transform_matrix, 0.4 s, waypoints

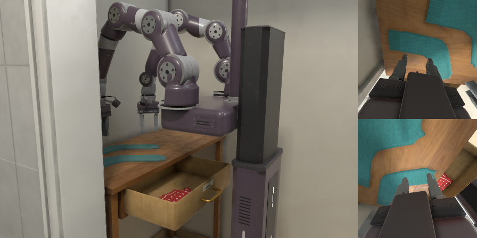R 370 -55 923, -1 0 -100, -82 -58 1, 50. L 454 161 927, -1 -1 -100, 0 -100 1, 51. Base. Camera -426 956 1203, 52 -83 -18, -85 -53 0
right matrix: 0.577 -0.816 -0.015 0.370 -0.816 -0.577 -0.002 -0.055 -0.007 0.013 -1.000 0.923; gripper: 0.050
left matrix: 1.000 -0.002 -0.008 0.454 -0.002 -1.000 -0.012 0.161 -0.008 0.012 -1.000 0.927; gripper: 0.051
base: 0.000 0.000 0.000

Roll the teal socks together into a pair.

right matrix: 0.585 -0.811 -0.014 0.406 -0.811 -0.585 -0.009 -0.096 -0.001 0.017 -1.000 0.887
left matrix: 1.000 0.006 -0.006 0.511 0.006 -1.000 -0.008 0.142 -0.006 0.008 -1.000 0.888; gripper: 0.047
